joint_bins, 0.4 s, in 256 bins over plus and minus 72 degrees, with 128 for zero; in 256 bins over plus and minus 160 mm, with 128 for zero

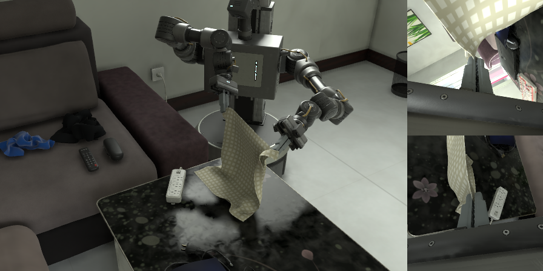R joints 124 4 -97 95 -70 -16 -55, 626 33 255, 75 21 -62, 60 -61 52, 2. L joints 77 33 -45 71 -38 -20 123, 840 255 251, 91 -37 -20, 8 63 -77, 2. Torso joints 211. Camera 2007 321 1026, -82 -22 -53, -26 97 0

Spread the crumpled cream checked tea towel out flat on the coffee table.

126 117 121 140 130 118 151 0 114 141 135 140 122 137 138 1 128
